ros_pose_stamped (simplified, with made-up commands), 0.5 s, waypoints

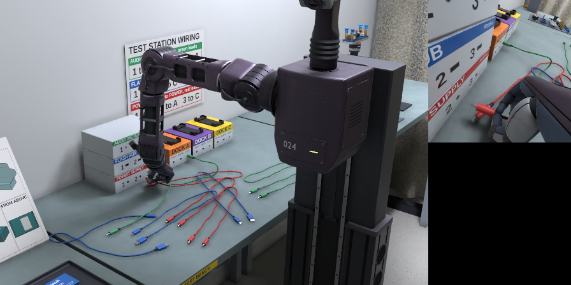R 15 -591 870, 8 -40 -91, -99 3 -10, 0, tips 15 30 91, 16 44 91, 5 38 53, -8 35 48, -18 35 43. Base. Camera 1130 559 1642, -72 -58 -37, -63 78 1
pose: {position: {x: 0.0146, y: -0.5910, z: 0.8699}, orientation: {x: 0.673, y: -0.710, z: 0.176, w: 0.108}}
gripper: {position: 0.0000}
thumb: {thumb_x: 0.0145, thumb_y: 0.0300, thumb_z: 0.0906}
index: {index_x: 0.0159, index_y: 0.0435, index_z: 0.0915}
middle: {middle_x: 0.0054, middle_y: 0.0376, middle_z: 0.0531}
ring: {ring_x: -0.0082, ring_y: 0.0354, ring_z: 0.0476}
little: {little_x: -0.0183, little_y: 0.0349, little_z: 0.0434}
base: {forward: 0.0000, left: 0.0000, turn_left: 0.000}

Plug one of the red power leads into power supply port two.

pose: {position: {x: 0.0142, y: -0.6126, z: 0.8649}, orientation: {x: 0.660, y: -0.722, z: 0.173, w: 0.110}}
thumb: {thumb_x: 0.0156, thumb_y: 0.0357, thumb_z: 0.0878}
index: {index_x: 0.0169, index_y: 0.0386, index_z: 0.0884}
middle: {middle_x: 0.0054, middle_y: 0.0376, middle_z: 0.0530}
ring: {ring_x: -0.0083, ring_y: 0.0349, ring_z: 0.0479}
little: {little_x: -0.0180, little_y: 0.0349, little_z: 0.0434}
base: {forward: 0.0000, left: -0.0001, turn_left: 0.000}
